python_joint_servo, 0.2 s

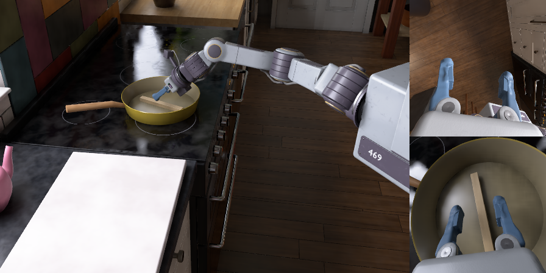R joints 129 109 67 66 49 27 94, 249 -766 53, 35 -63 -69, -88 -48 -1, 47. L joints 166 -6 -59 96 -71 -66 -155, 312 367 298, 12 -7 -99, 23 -97 10, 72. Torso joints 563. Base. Camera 794 395 733, -43 -71 -55, -86 52 0
right.servo_j([2.247, 1.895, 1.164, 1.157, 0.862, 0.470, 1.636])
right.gripper.move(0.047)
left.servo_j([2.902, -0.102, -1.028, 1.673, -1.243, -1.145, -2.698])
left.gripper.move(0.072)
torso.move(0.563)
base.move(0.000, 0.000, 0.000)

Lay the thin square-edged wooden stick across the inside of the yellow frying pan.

right.servo_j([2.239, 2.029, 1.413, 1.441, 1.016, 0.649, 1.650])
right.gripper.move(0.072)
